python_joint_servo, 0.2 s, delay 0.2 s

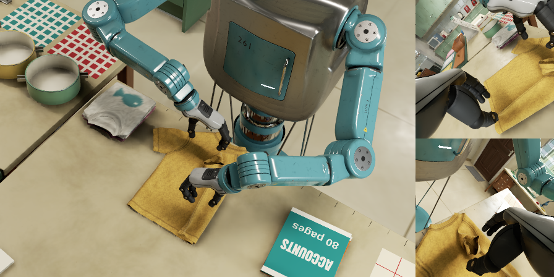R joints 76 30 -80 112 87 -62 -27, 373 -1 883, 0 0 -100, -23 97 0, 64, tips 15 7 125, 21 86 125, 4 86 125. L joints 64 25 -43 83 76 -82 -40, 548 100 902, 0 0 -100, -18 98 0, 31, tips 15 -24 125, 21 -70 126, 4 -70 125. Torso joints 264. Base. Camera 1328 477 2166, -57 -29 -77, -54 84 9
right.servo_j([1.330, 0.523, -1.390, 1.954, 1.518, -1.089, -0.473])
right.gripper.move(0.064)
right.move_thumb(0.015, 0.007, 0.125)
right.move_index(0.021, 0.086, 0.125)
right.move_middle(0.004, 0.086, 0.125)
left.servo_j([1.110, 0.433, -0.755, 1.450, 1.329, -1.438, -0.690])
left.gripper.move(0.031)
left.move_thumb(0.015, -0.024, 0.125)
left.move_index(0.021, -0.070, 0.126)
left.move_middle(0.004, -0.070, 0.125)
torso.move(0.264)
base.move(0.000, 0.000, 0.000)

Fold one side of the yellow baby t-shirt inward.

right.servo_j([1.270, 0.427, -1.441, 1.876, 1.445, -1.045, -0.503])
right.move_thumb(0.015, 0.007, 0.124)
left.gripper.move(0.032)
